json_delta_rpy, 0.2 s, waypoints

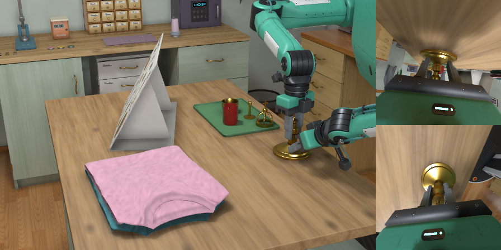R 397 251 62, 1 0 -100, -77 -64 0, 29. L 381 282 33, 36 -71 -61, 89 46 0, 45. Camera 639 1604 646, 4 -92 -38, -100 -4 -2

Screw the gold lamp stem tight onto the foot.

{"right": {"position": {"x": -0.1, "y": 0.7, "z": 0.0}, "rotation": {"roll": -0.1, "pitch": 0.1, "yaw": 0.0}, "grip": 0.41}, "left": {"position": {"x": -0.2, "y": 0.9, "z": -6.9}, "rotation": {"roll": 0.7, "pitch": 0.4, "yaw": 0.0}}}
